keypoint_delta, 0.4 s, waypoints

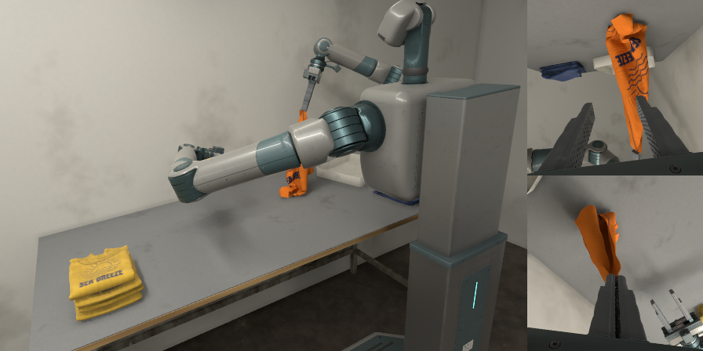R 155 278 1573, -35 93 -14, -19 -22 -96, 2. L -95 446 1400, 83 31 46, -48 0 88, 58. Base. Camera 665, -3 34 94, 100 8 0

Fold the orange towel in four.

R514461496469485487479488494 L493510496507476498503475506 B500500500
